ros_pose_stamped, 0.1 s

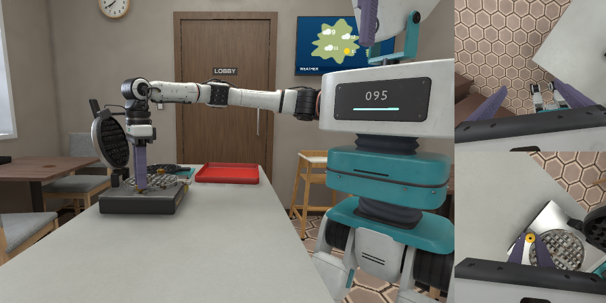R 546 -458 90, 0 1 -100, -21 -98 -1, 25. L 475 157 387, 0 0 -100, 0 -100 0, 128. Base. Camera 829 217 290, -67 -73 -15, -74 67 1
right_pose: {position: {x: 0.5460, y: -0.4584, z: 0.0903}, orientation: {x: -0.995, y: 0.104, z: -0.002, w: 0.003}}
right_gripper: {position: 0.0253}
left_pose: {position: {x: 0.4747, y: 0.1571, z: 0.3870}, orientation: {x: 1.000, y: 0.000, z: 0.001, w: 0.000}}
left_gripper: {position: 0.1280}
base: {forward: 0.0000, left: 0.0000, turn_left: 0.000}

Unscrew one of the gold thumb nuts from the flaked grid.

right_pose: {position: {x: 0.5468, y: -0.4590, z: 0.0893}, orientation: {x: -0.996, y: 0.091, z: -0.002, w: 0.003}}
right_gripper: {position: 0.0000}
left_pose: {position: {x: 0.4750, y: 0.1569, z: 0.3869}, orientation: {x: 1.000, y: 0.000, z: 0.001, w: 0.000}}
